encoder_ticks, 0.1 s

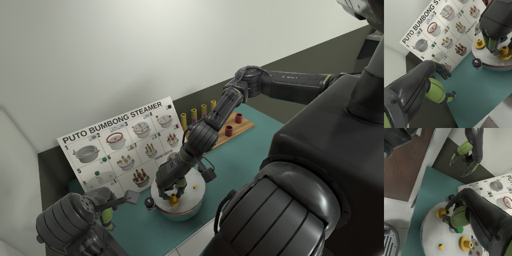R joints 83 -2 -99 104 52 -58 53, 322 199 943, 0 0 -100, 44 90 0, 6, tips 17 33 124, 16 63 125, 7 45 70, -9 40 63, -21 40 56. L joints 9 25 33 127 49 -112 -21, 369 369 972, 0 0 -100, -93 36 0, 41, tips 15 -19 124, 23 -75 125, 6 -75 125, -10 -40 66, -22 -39 60. Torso joints 458. Base. Camera 11 356 1470, 61 -49 -62, -66 -75 -6
2991,2025,926,3230,2639,1389,2651,6,17,33,124,16,63,125,7,45,70,-9,40,63,-21,40,56,2148,2331,2423,3489,2611,776,1806,41,15,-19,124,23,-75,125,6,-75,125,-10,-40,66,-22,-39,60,458,0,0,2048

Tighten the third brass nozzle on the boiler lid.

2991,2025,925,3229,2639,1388,2651,11,11,30,124,20,65,125,6,45,69,-9,40,63,-21,40,56,2148,2331,2423,3488,2611,777,1806,41,15,-19,124,23,-74,125,6,-75,125,-10,-40,66,-21,-39,60,458,0,0,2048
